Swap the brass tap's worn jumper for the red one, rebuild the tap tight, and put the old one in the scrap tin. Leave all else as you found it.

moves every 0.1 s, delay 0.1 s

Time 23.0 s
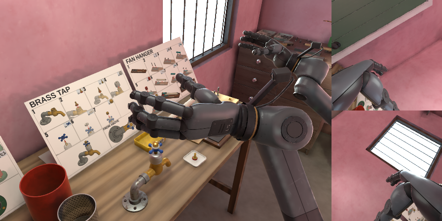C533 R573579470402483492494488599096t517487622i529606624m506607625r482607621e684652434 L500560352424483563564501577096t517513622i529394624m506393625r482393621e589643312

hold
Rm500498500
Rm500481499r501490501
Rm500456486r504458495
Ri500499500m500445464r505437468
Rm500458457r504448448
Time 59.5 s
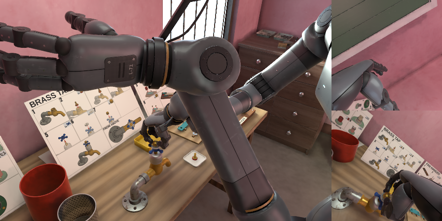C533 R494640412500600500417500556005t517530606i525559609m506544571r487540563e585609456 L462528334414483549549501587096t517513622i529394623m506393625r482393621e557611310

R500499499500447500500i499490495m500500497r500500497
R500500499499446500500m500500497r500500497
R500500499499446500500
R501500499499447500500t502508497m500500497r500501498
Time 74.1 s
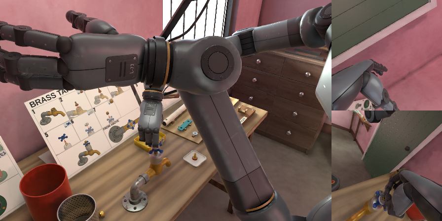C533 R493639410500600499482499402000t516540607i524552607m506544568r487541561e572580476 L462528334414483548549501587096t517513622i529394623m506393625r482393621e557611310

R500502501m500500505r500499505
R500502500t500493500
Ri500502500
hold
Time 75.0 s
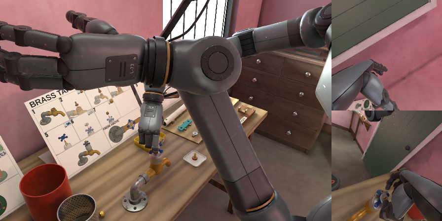C533 R493640410500600500477500403014t517525608i526568609m506544575r487540567e574580478 L462528333414483548549501587096t517513622i529394623m506393625r482393621e557611310

R501501503499547500500e528513511
R502499501499548501500
R501499499500549501500
R500499499500551500500
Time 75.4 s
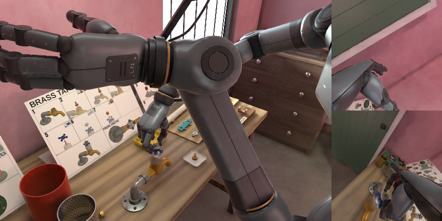C533 R494641412501600500426501433014t517525608i526568609m506544575r487540567e583585481 L463527334414483549549501587096t517513622i529394623m506393625r482393621e557612310

R500500500500553500500
R500500500500554501500
R501500500501553501500
R501500500501553500500t500501500i500499500
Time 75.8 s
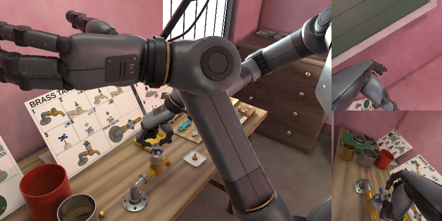C533 R494640412500600499401501513014t517525608i526568609m506544575r487540567e586603466 L462528334414483548549501587096t517513622i529394623m506393625r482393621e557611310

R501500500501553500500t500505500i500495500e481519453
R501500500501553500500
R501500499501538499500i500495500
R501500499501517499500t500502500i500495500
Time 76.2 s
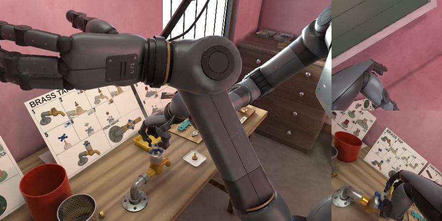C533 R494640412499600499431500573009t517528608i525564609m506544575r487540567e581609451 L462528334414483548549501587096t517513622i529394623m506393625r482393621e557611310

R501500500i500495500
Rt500502500i500495500
R501500501t500503500i500495500 L501500502
Rt500503500i500495500
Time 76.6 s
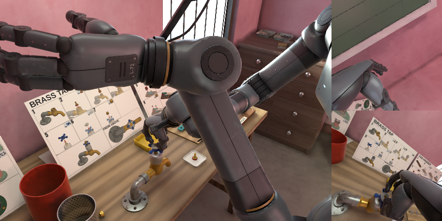C533 R495640412500600500443500582003t518531608i525557609m506544575r487540567e579610447 L462528334414483548549501587096t517513622i529394623m506393625r482393621e557611310

R500500499t500504500i500495500 L499500499
Rt500504500i500495500
Rt500505500
Rt500504500i500500499 L501500500
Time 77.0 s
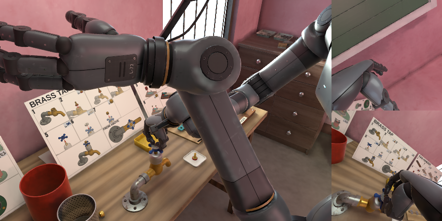C533 R494640412500600500443500582000t518535608i524552610m506544575r487540567e579609447 L462528334414483549549501587096t517513622i529394623m506393625r482393621e557611310

Rt500505499i500501499
Rt500501499i500497499
Rt500503498i499495498m500500499r500500498
Rm500500497
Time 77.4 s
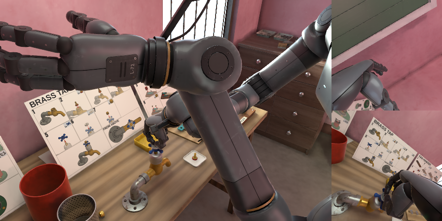C533 R495640412500600500443500582000t518539608i524552609m506544575r487540567e579610447 L462528333414483548549501587096t517513622i529394623m506393625r482393621e558612310

Rt501504498i500495498r500500497
Rt501503499i500497499m500500497r500501498
R499500500500485500500
R498500501500463500500t501504498i500497498e513491538
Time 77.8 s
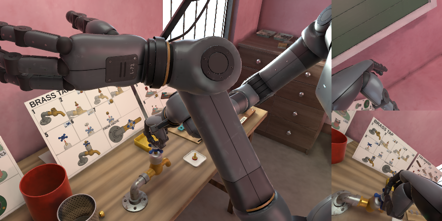C533 R494640412500600500441500581000t517539607i524549608m506544571r487541564e580609449 L462528333414483548549501587096t517513622i529394623m506393625r482393621e558612310

R499499501500450501500r500500499
R499499502500447501500t501504498 L500499503
R499500500499447500500e515476544
R499500499499447500500t501505498i500496498m500500499
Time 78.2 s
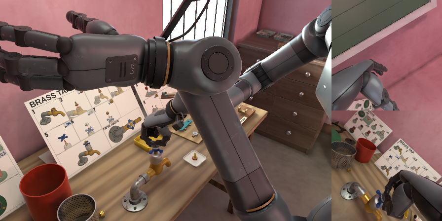C533 R494640412500600501402500522000t517539607i524549608m506544571r487541563e586601468 L462527334414483549549501587096t517513622i529394623m506393625r482393621e557612310

R499499497499447500500r500500499 L500501498
R499499497499447501500t501506498i500495497m500500499 L500500498
R500499498499448501500m500500499
R500500499499450500500t502507497i500494496m500500499r500500499 L500500500
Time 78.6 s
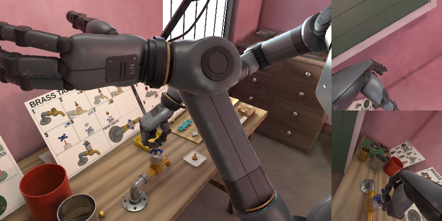C533 R493641411500600501415501447000t517540607i524549608m506544570r487541562e583587480 L462528333414483549549501587096t517513622i529394623m506393625r482393621e557612310

R499500499499451500500t502507497m500500498
R499500498499451500500t502508497i500493496r500501499
R500499497499459500500t502508496i500493495r500501499
R500499497499478500500t502509496i499492495m500500499r500501499
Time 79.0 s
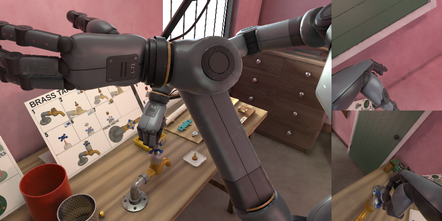C533 R493640411500600501471501404000t517540607i524549608m506544568r487541561e573579477 L463528333414483548549501587096t517513622i529394623m506393625r482393621e557612310

R501499499i499492494r500500499
Rt502510495i499491494m500500499r500500499
R501499500t503510495m500501499r500500499
Rt503511494i499490493m500501498r500500499
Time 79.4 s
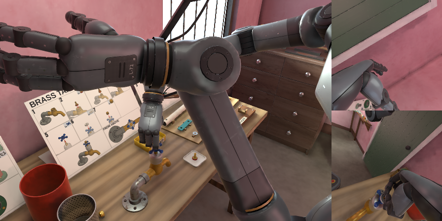C533 R494640410500600500482500402000t516541607i524549608m506544567r487542560e572579477 L462528334414483548549501587096t517513622i529394623m506393625r482393621e557612310

Rr500500499
R499500500r500500499
R499500500i499490493m500500499r500501499
Rt504511494i499489492
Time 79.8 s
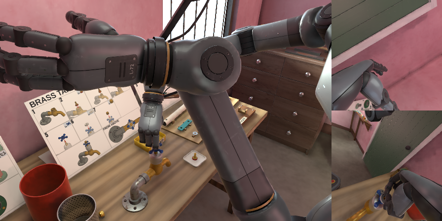C533 R493640410500600500482500402000t516541606i524549608m506545565r487542558e571579476 L462528333414483548549501587096t517513622i529394623m506393625r482393621e557612310

Rt504512494
Rr500500499
Ri499490493
Rt503510494
R500498500t503510495i499491494
R500496500r500500501
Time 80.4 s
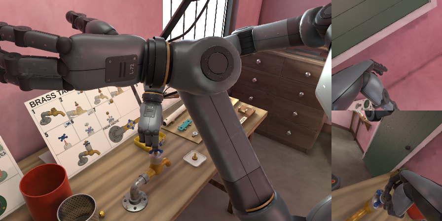C533 R493640410500600500482500402000t516542606i524549608m506545565r486543557e571579476 L462528334414483548549501587096t517513622i529394623m506393625r482393621e557612310

R500495500
R500496500
Rt503509495m500500501
R500499500
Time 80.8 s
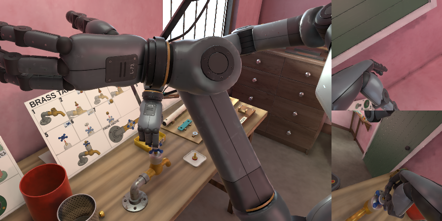C533 R493638410500600500482500402000t515542606i524549608m506545565r487543558e571578477 L462528334414483548549501587096t517513622i529394623m506393625r482393621e557612310

hold
Rt504509495
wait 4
R501499500
hold
R501500500
hold
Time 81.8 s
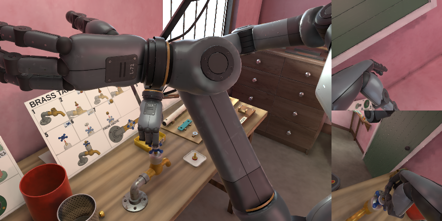C533 R493638410500600500482500402000t515542606i524549608m506545565r487543558e571578477 L462528334414483548549501587096t517513622i529394623m506393625r482393621e557612310

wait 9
R500501500
R500502500t503503498i500498497m500499502r500499502
R500504500t502492501i501510500m500500505r500498506
R500504500t502485502i502518501m500500506r500498507
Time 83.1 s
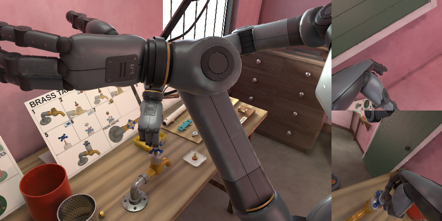C533 R493639410500600500482500402000t517540606i524551607m506544568r487541560e571578477 L462528334414483548549501587096t517513622i529394623m506393625r482393621e557612310

R500503500t501484503i502516502m500500506r500499506
R500502500t500489502i501510501m500500505
Rt500496499r500500502
Rm500500502
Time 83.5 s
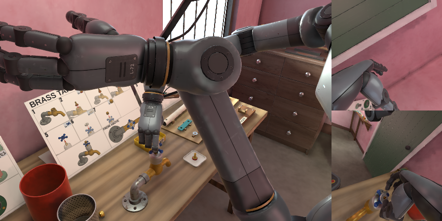C533 R493640410500600500482500402014t518525608i526567609m506544575r487540567e571579476 L462528334414483548549501587096t517513622i529394623m506393625r482393621e557612310

Rt500500499
hold
R501500500500503500500
R500500502500520500500
R501501504500539499500e525509513
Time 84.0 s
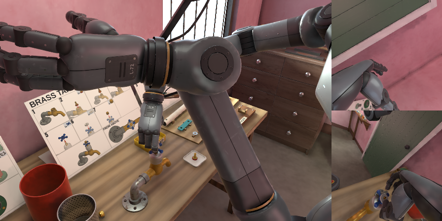C533 R493640410500600500470500405014t517525608i526567609m506544575r487540567e574579478 L462528333414483548549501587096t517513622i529394623m506393625r482393621e557612310

R502501503500547499500e531521508
R502499501500548501500
R501499500500550501500
R500500500500552501500
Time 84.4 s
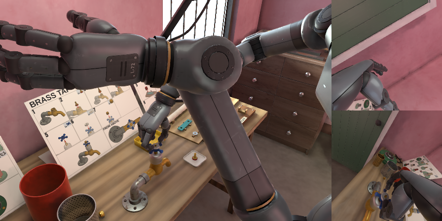C533 R494640412501600500415501447014t517525608i526567609m506544575r487540567e585589479 L463528334414483549549501587096t517513622i529394623m506393625r482393621e557612310

R499500500500553501500
R500500501500553500500
R501500501500554500500
R501500501501554500500t500501500i500499500
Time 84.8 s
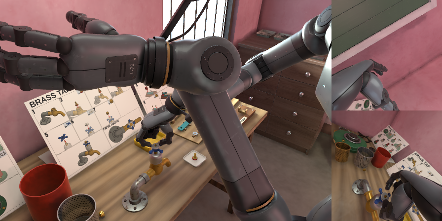C533 R494640412501600499403501522014t517525608i526567609m506544575r487540567e586603466 L462528334414483548549501587096t517513622i529394623m506393625r482393621e557612310

R501500500501554500500t500505500i500495500
R501500500501553500500e478513451
R502500499502537499500i500495500
R501500499502516499500i500495500
